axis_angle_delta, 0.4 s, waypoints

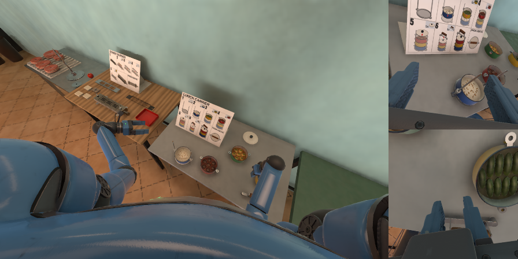R 346 -334 945, 0 1 -100, 2 -100 -1, 30. L 508 378 1087, 44 -79 -43, -75 -58 31, 94. Base. Camera 100 10 1758, 54 7 -84, 14 -99 0

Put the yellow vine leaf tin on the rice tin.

right position: 0.2 -4.3 -2.8; rotation: -0.10 -0.02 -1.00 4.2
left position: 0.0 0.0 0.0
base: 0.0 0.0 0.0
